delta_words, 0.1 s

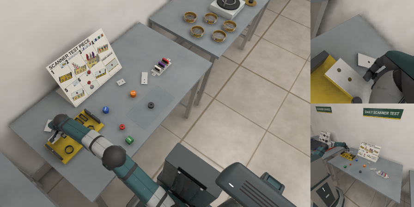R -470 1250 574, 11 99 -8, -79 13 59, 22, tips 17 21 107, 17 71 108, 6 44 64. Base. Camera 1301, 4 85 53, 100 -5 0

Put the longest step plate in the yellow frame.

R down 1 tipaway 0 close 15t500504499i501495499m500500500 B500500500
